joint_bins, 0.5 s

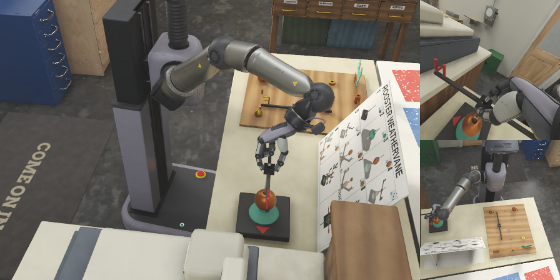R joints 143 10 -30 57 -31 -103 148, 424 -466 1001, 4 -44 -90, -99 -12 2, 12, tips 14 22 104, 14 55 105, 6 38 53, -9 36 47. Torso joints 573. Base. Camera 486 -1252 1799, -19 71 -67, 97 25 -1

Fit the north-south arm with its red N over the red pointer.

125 129 134 154 129 151 147 0 128 128 128 128 127 128 128 128 128 128 128 128 128 128 128 128
